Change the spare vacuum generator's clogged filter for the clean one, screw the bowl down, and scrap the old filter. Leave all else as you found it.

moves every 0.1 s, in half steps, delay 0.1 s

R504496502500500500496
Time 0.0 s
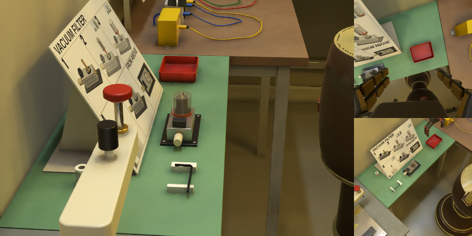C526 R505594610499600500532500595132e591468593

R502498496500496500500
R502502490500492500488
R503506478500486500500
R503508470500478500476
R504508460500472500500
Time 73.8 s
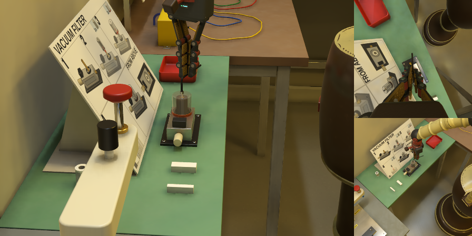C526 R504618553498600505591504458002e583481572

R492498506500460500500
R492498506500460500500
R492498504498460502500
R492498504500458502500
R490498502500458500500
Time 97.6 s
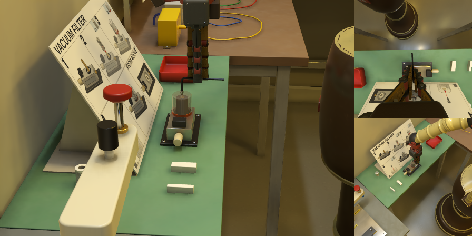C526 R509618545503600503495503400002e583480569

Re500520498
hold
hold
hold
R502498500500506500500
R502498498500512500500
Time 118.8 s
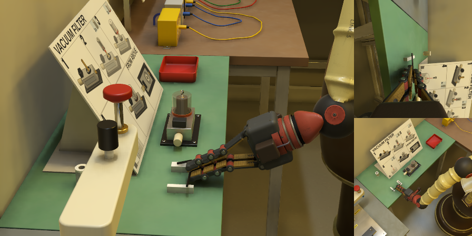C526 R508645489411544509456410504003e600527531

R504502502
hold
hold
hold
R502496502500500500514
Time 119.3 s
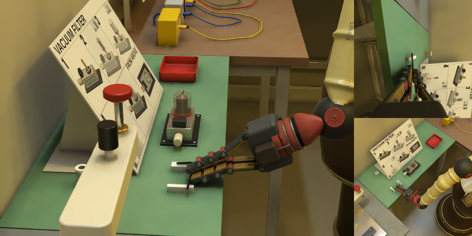C526 R508646489411544508456410504003e600528531

R502496502500500500505
hold
hold
hold
hold
hold
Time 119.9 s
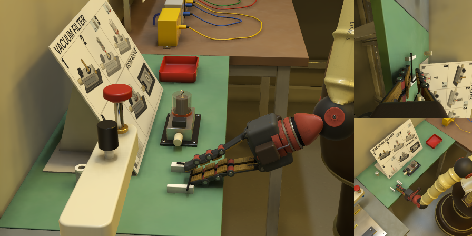C526 R508646489411544508456410504011e600528531

hold
hold
R506496500
R508494500
R510494498
R512492499
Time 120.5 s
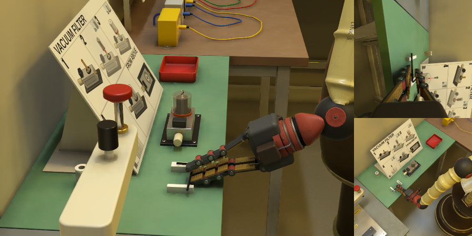C526 R509645489411544508456410504011e600527531

R516492499
R520488501500500498505
R522478507498500492500
R521466513499500486511
R517460521497500482500
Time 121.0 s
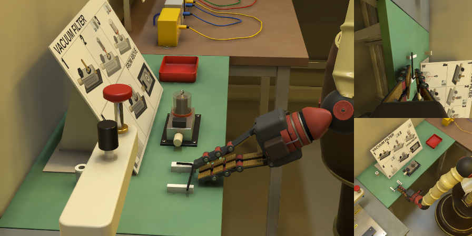C526 R513642490413549508452413505016e603521534

R513460527497500478513
R504462538497500470500
R498462550498502464510
R493462558498502462500
R493462560498500462510
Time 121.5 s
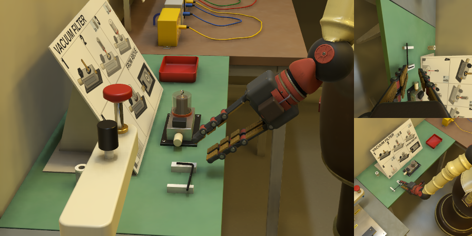C526 R514633500428569506431428507035e603504546

R493462558498500462500
R493462556498500462510
R494462554498500462500
R491462558496500462508
R485468565496502462500
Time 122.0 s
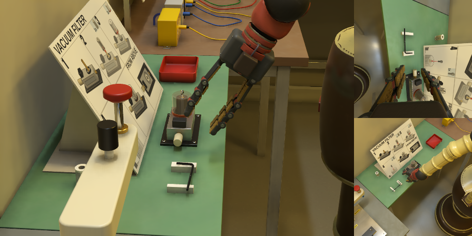C526 R512624513454588503412453508052e597484555

R479476573498502464505
R474484577498500464500
R472484577498500464504
R472484577498500464500
R475484573498500466500
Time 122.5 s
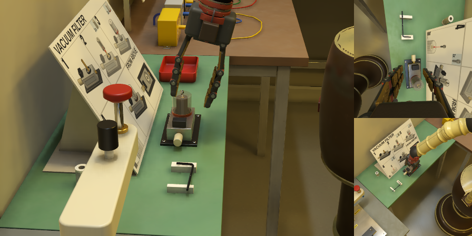C526 R505620532483599501402483509060e583477562

R481492565497500474500
R488502553499500482500
R496508542501500488500
R499506532500500492504
R499504526500500496500
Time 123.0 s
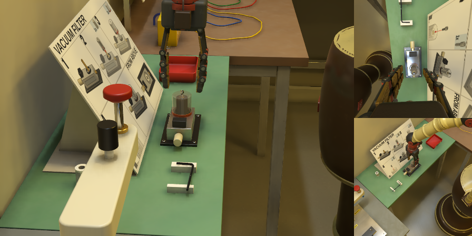C526 R502621544499600499400499509060e575479567

R501504520500500496500
hold
R502498504500500500504
R502496500500500502497
hold
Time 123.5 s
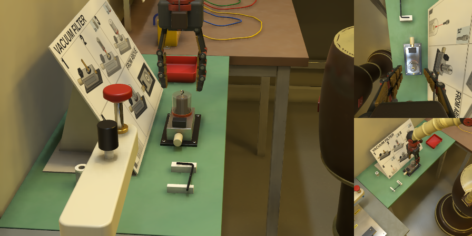C526 R501622547501600499400501509065e574480568

R504496500500500500500
R504496502500500500507
hold
hold
R502504500
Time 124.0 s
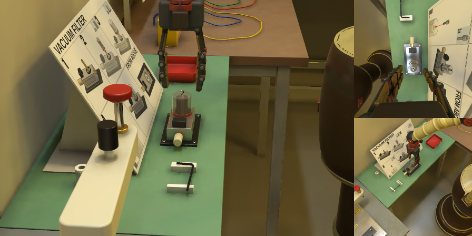C526 R501622547501600499400501509062e574480568

R502512500500500500494
R502522500
R502526500500500500490
R504528500
R504528500500500500490
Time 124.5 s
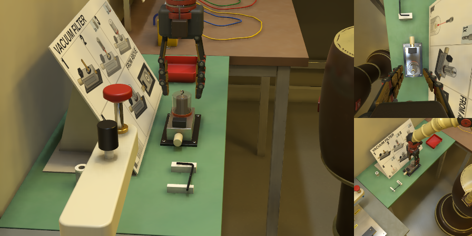C526 R501628546501600499400501509053e571483567

R502522502
R502518502
R502512502
R504508500
R502502500
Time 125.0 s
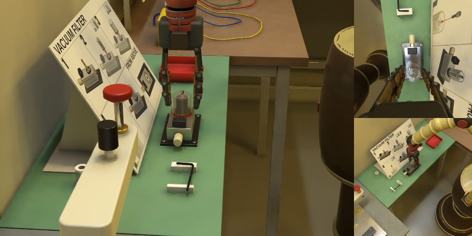C526 R501633546501600499400501509050e568485566

hold
hold
hold
R504496502500500502487
hold
hold
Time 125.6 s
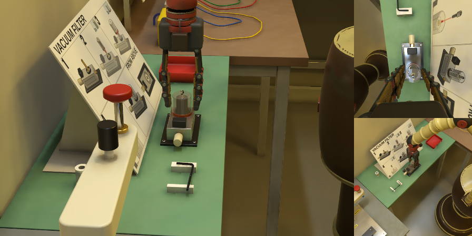C526 R501633546500600499400500509050e568485566

R502496500
hold
hold
hold
hold
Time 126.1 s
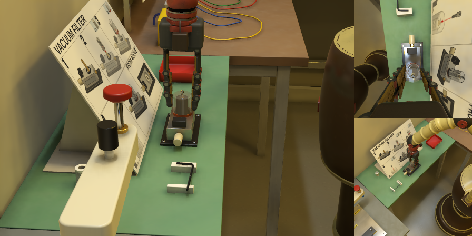C526 R501633546500600499400500509042e568485566

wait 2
R504494500
R504492502
R502488500
R502488500
R502488500
R502490502
R502492502
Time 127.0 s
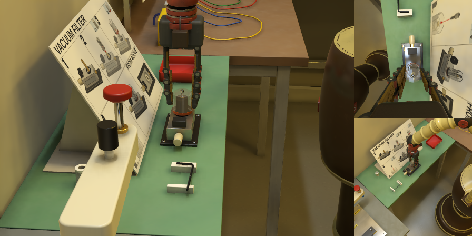C526 R501631546500600499400500509042e569484566

hold
hold
R502492500
R502486500
R502480500
R504476502
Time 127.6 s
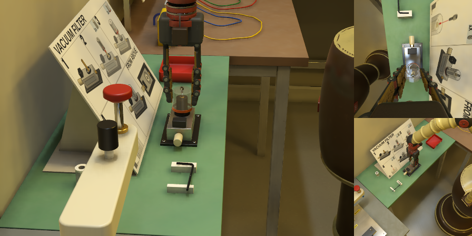C526 R501629546500600499400500509042e570483566

R504470502
R504464502
R502462502
R502464504
R505466514
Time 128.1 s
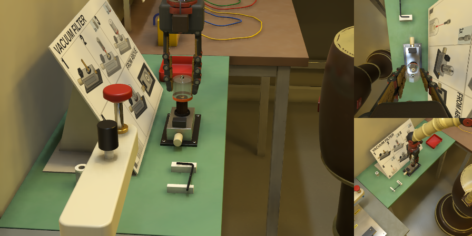C526 R501622546500600499400500509042e574480568

R509472526
R514484541
R518498551
R519506559
R521512561
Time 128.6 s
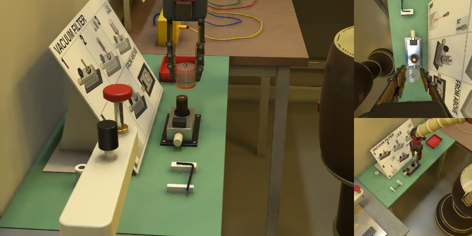C526 R504619556500600499400500509042e578477573

R521512563
R521514561
R517522555
R516530547
R514540539
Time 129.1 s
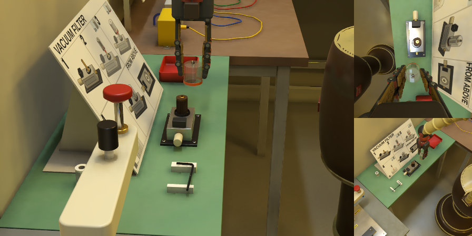C526 R508625570500600499400500509042e577478579

R513544533
R509544522
R505538514500500500500
R504532508
R504530504
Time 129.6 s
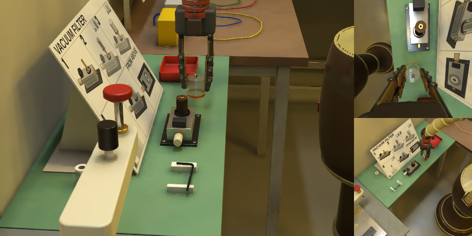C526 R510636575501600499400501509042e571483580

R502524502
R504520500
R504512500
R504506502
R504502502
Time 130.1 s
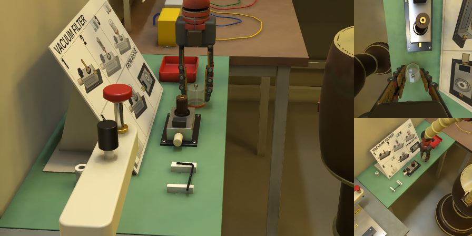C526 R510641576501600499400501509042e568485580

hold
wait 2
R502498502500500500515
R502498502500500500512
hold
R502496500
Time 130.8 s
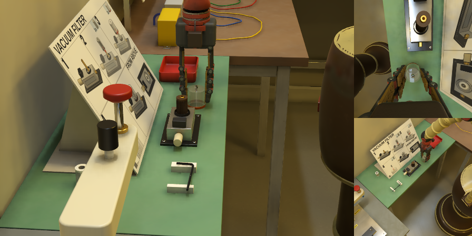C526 R510642576501600499400501509045e568486580

hold
hold
hold
hold
R502490502
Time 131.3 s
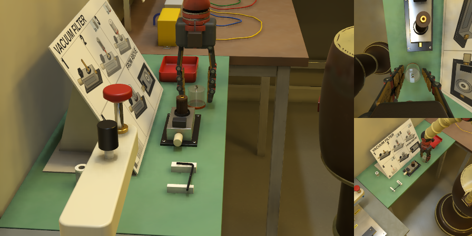C526 R510642576501600499400501509054e568486580

R502482500
R502472502
R504466502
R502458502
R500454498500500500497
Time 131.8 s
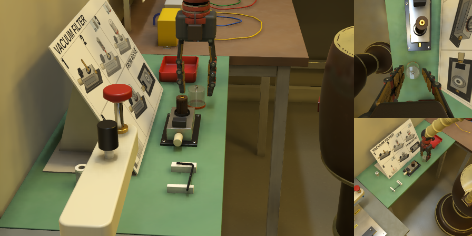C526 R510636576501600499400501509054e572482580

R499450488
R497450476500500500492
R494450462
R490452451500500500489
R483466443
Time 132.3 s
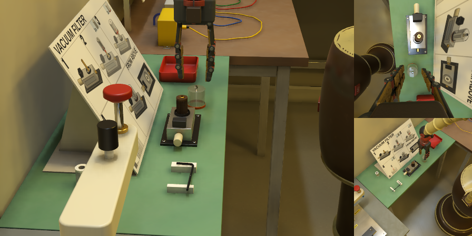C526 R508624569500600499400501509045e578477578

R479482437500500500494
R477494435
R477498435498500500497
R485502443
R494508454
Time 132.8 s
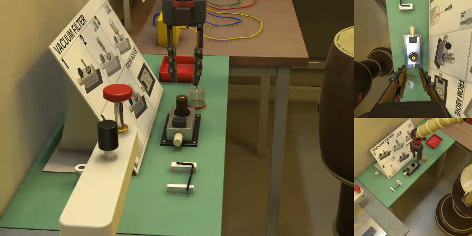C526 R502623553501600500400501509037e575480570

R498510466
R499512476
R501510484
R500504490
R502500494
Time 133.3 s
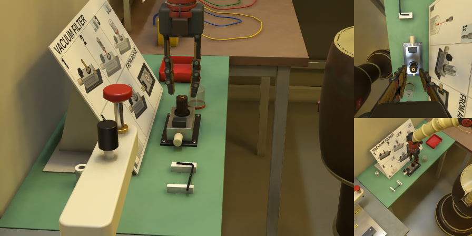C526 R501626546501600499400501509037e572482567

hold
hold
hold
R502500502500500500503
R502506502500500500497
R502512500
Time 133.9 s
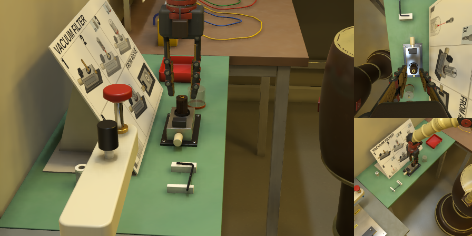C526 R501626546501600499400501509037e572483567

R502516500500500502496
R502516500500500502505
R502514502500500500490
R502512502500500500496
R502510502
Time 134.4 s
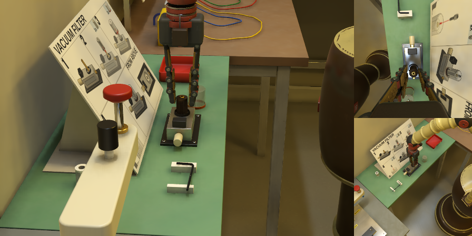C526 R501631546501600499400501509030e569485566

R502508502
hold
R502500502
hold
hold
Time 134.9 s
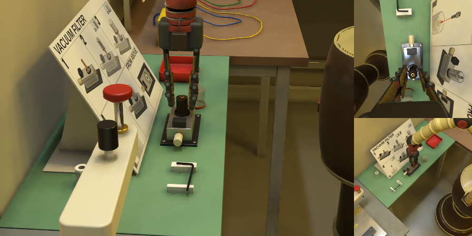C526 R501633546501600499400501509033e568486566

hold
hold
hold
R504496500500500500486
hold
hold
R502496502
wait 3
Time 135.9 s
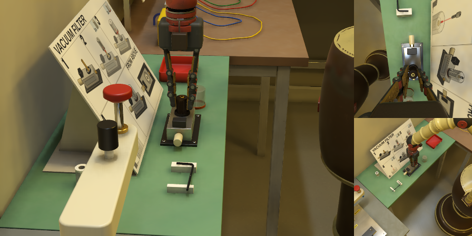C526 R501633546501600499400501509024e568486566

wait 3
R502492500
R502488502
R504486502
R504486502
R502486502
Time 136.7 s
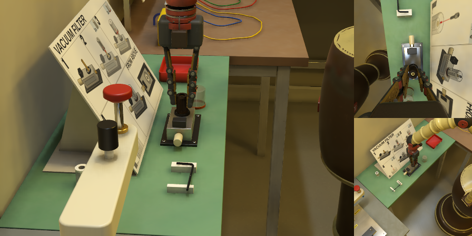C526 R501631546501600499400501509024e569485566

R502486502
hold
hold
hold
R502490500
R502486500
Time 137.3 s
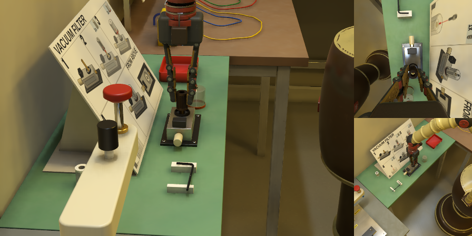C526 R501630546501600499400501509024e570484566

R502478500
R502476502
R502474502
R504474502
R502474502
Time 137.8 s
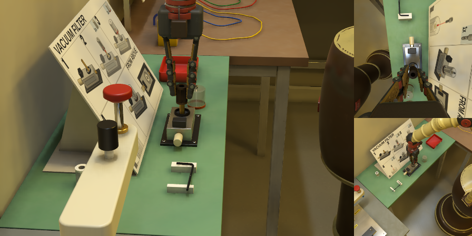C526 R501625546501600499400501509024e573482567

R502474502
R502478500
R502482500
hold
hold
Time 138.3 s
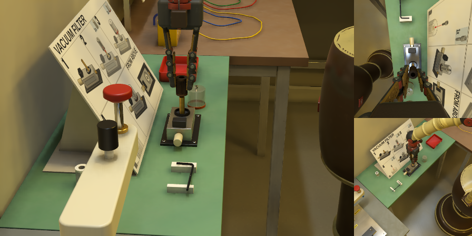C526 R501620546501600499400501509024e575480568

hold
R506494496
R509492488
R513490481
R515490473
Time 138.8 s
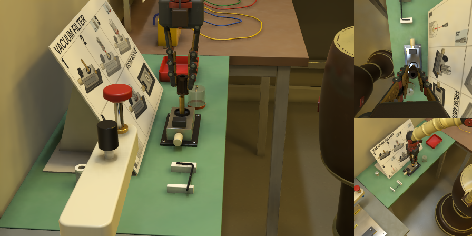C526 R502620544501600499400501509024e576479567

R520492461
R522496451
R527504441
R527510435
R529512433
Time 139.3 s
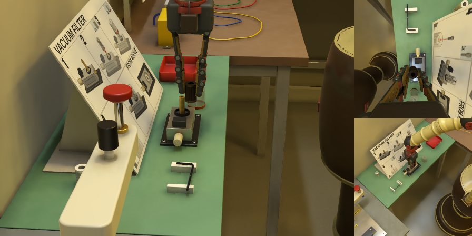C526 R507620531501600500400501509024e577480561

R529512435
R529514439
R527518443
R520530451
R516542459
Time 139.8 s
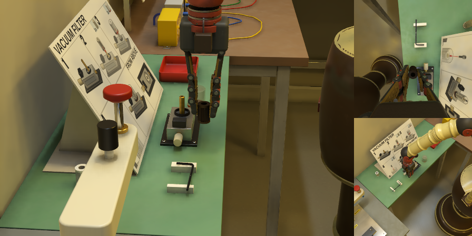C526 R513626516501600500400501509024e577483553

R514548467
R511544470
R509536482
R504530494
R502526500
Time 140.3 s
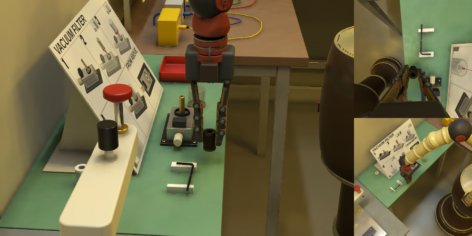C526 R515637509501600500400501509024e573489547

R502522502
R502514500
R502506500
hold
R504498502
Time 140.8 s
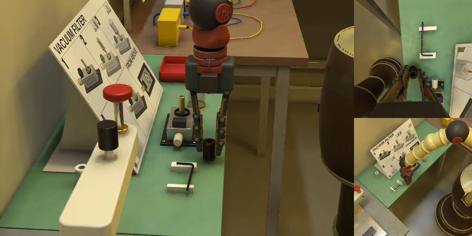C526 R515641509501600499400501509024e571491546

hold
R502498502
hold
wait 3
R504498502500500500515
R504498502500500500514
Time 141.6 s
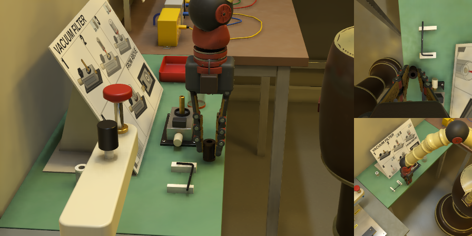C526 R515641510501600499400501509024e571491546

hold
R502496500
hold
hold
hold
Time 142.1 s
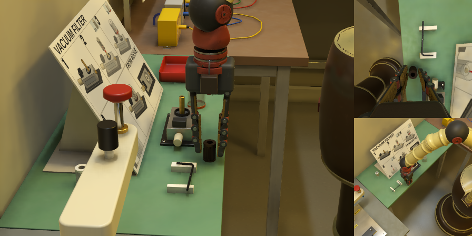C526 R515641510501600499400501509038e571492546

hold
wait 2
R502490502
R504484502
R502474502
R504470500
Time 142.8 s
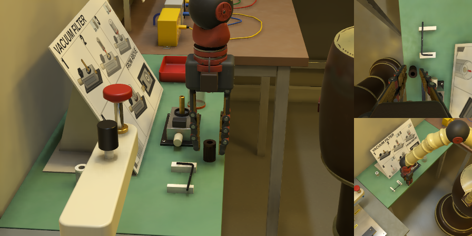C526 R515639510501600499400501509038e572490546

R502462498
R500458496
R481456483502508502500
R459462468504516502505
R444466453506520500500
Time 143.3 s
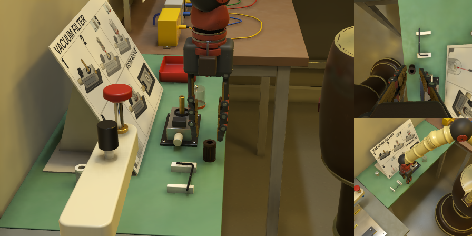C526 R511630506500600500401500514038e574488546

R438470451508522500500
R432478453506522502500
R428488457506522502505
R424496460506522502505
R420498460506522504505
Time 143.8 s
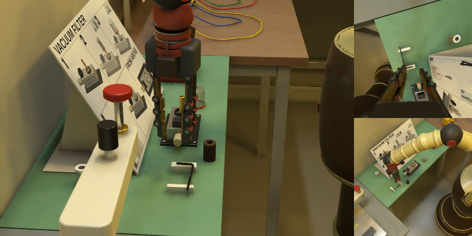C526 R493626494500600507405498533039e565498538

R420500460506520504504
R420500458506520504497
R418500458506520504500
R418500462504520504500
R427504475504516504500
